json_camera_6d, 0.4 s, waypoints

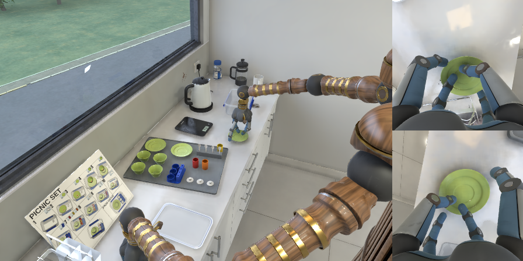R 286 7 1838, 2 82 57, -71 -39 59, 12, tips 0 -17 179, 107 0 179, 0 15 179, -58 0 179. L -203 522 1091, 2 82 57, 100 -7 7, 14, tips 0 18 179, 43 -1 180, -1 -15 179, -96 0 179. Base. Camera 1102, -2 -82 -57
{"right": {"position": [0.286, 0.007, 1.838], "rotation": [-0.705, 0.413, -0.576, -0.709, -0.388, 0.589], "gripper": 0.012, "thumb": [0.000, -0.017, 0.179], "index": [0.107, 0.000, 0.179], "middle": [0.000, 0.015, 0.179], "ring": [-0.058, 0.000, 0.179]}, "left": {"position": [-0.203, 0.522, 1.091], "rotation": [-0.092, -0.568, 0.818, 0.996, -0.067, 0.066], "gripper": 0.014, "thumb": [0.000, 0.018, 0.179], "index": [0.043, -0.001, 0.180], "middle": [-0.001, -0.015, 0.179], "ring": [-0.096, 0.000, 0.179]}, "base": [0.000, 0.000, 0.000]}

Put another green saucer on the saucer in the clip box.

{"right": {"position": [0.286, 0.018, 1.846], "rotation": [-0.705, 0.416, -0.574, -0.709, -0.394, 0.586], "gripper": 0.012, "thumb": [0.000, -0.017, 0.179], "index": [0.107, 0.000, 0.179], "middle": [0.000, 0.015, 0.179], "ring": [-0.057, 0.000, 0.179]}, "left": {"position": [-0.203, 0.522, 1.090], "rotation": [-0.092, -0.568, 0.818, 0.996, -0.067, 0.066], "gripper": 0.021, "thumb": [0.000, 0.020, 0.180], "index": [0.029, -0.001, 0.175], "middle": [-0.003, -0.020, 0.181], "ring": [-0.082, 0.000, 0.181]}, "base": [0.000, 0.000, 0.000]}
